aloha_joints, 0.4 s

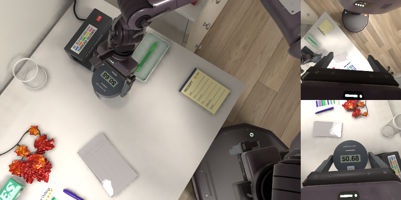R joints 44 79 -48 94 -61 2 -116, 525 -407 916, 39 26 -89, 59 -81 2, 110. L joints 164 6 -107 105 -53 68 -159, 302 -61 1234, 0 0 -100, 0 100 0, 110. Torso joints 730. Camera 459 -120 1774, -5 -23 -97, -98 21 0
[2.861, 0.109, -1.876, 1.826, -0.921, 1.190, -2.774, 1.00, 0.761, 1.376, -0.833, 1.646, -1.071, 0.039, -2.024, 1.00, 0.730]

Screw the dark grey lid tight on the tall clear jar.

[2.858, 0.112, -1.872, 1.831, -0.922, 1.185, -2.770, 1.00, 1.127, 1.154, -1.077, 1.430, -1.442, -0.084, -2.251, 1.00, 0.731]
